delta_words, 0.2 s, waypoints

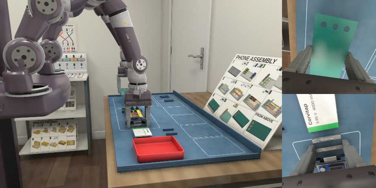R -13 301 821, 0 100 0, -99 0 -17, 61. L -70 247 1160, 0 100 0, 99 0 17, 75. Base. Camera 324, 0 22 97, 100 1 0

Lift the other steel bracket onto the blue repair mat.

R down 1 near 1 close 10 L right 0 tipaway 0 close 10 B500500500
